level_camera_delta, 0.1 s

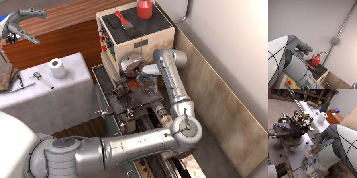R 32 970 742, -6 99 -11, -89 0 46, 10, tips 17 33 122, 18 71 124, 7 47 73, -11 45 65. L -377 610 763, 93 37 3, -9 31 -95, 104, tips 9 10 133, 25 -112 135, 7 -113 135, -11 -113 131. Camera 1252, -3 80 60, 100 3 0

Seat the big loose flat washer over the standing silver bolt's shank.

R528500512501517499490t500503499i500496499m500500500r500500500 L500500500
